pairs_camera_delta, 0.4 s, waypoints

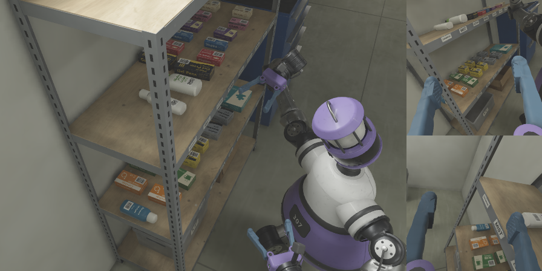R 173 -125 1194, -72 66 -23, -68 -60 41, 100. L 190 269 1001, -25 -65 72, 97 -18 18, 100. Camera 1404, 0 -69 -72

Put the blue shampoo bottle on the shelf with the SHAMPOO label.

R: position x=+0 y=+9 z=+10 | L: position x=+0 y=+9 z=+10
